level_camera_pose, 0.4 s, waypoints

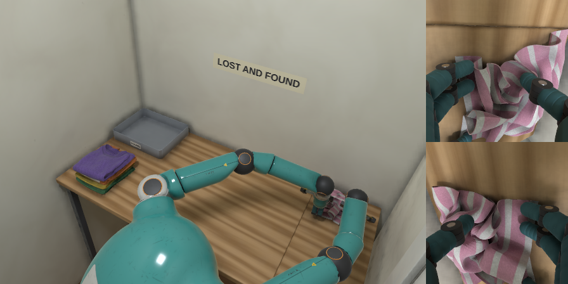R 588 1050 843, 28 88 37, -54 47 -70, 49, tips 0 -34 145, 12 33 147, -12 33 147. L 487 1050 908, 26 88 39, 41 -47 78, 49, tips 0 34 146, 12 -32 147, -12 -32 147. Base. Camera 1885, 2 63 78, 100 -4 0
R647762461528588537446547430049t500500500i500500500m500500500 L622762477526588539541453578049t500500500i500500500m500500500 B500500500

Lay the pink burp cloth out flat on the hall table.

R647763461528588537446547430049 L622764477526588539541453578049
